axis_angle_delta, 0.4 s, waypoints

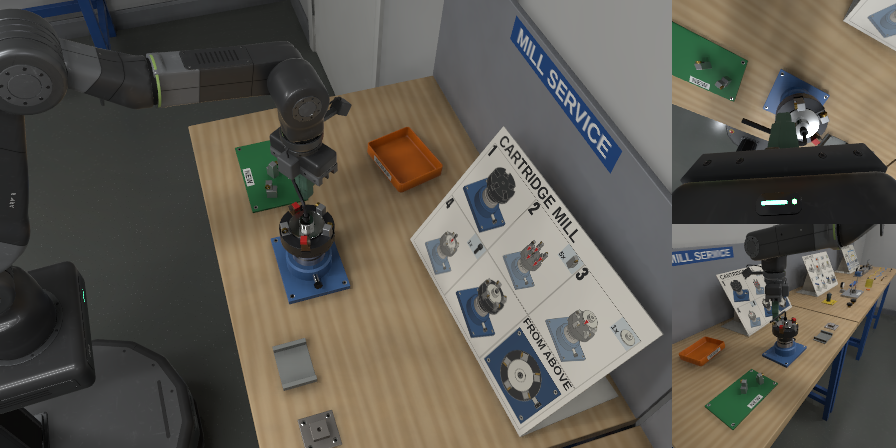R 633 -29 174, 0 0 -100, 50 -87 0, 0. Camera 462 -712 1025, 19 56 -80, 95 -32 0

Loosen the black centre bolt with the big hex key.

position: -5.7 -3.0 0.1; rotation: 0.97 0.23 -0.07 0.2
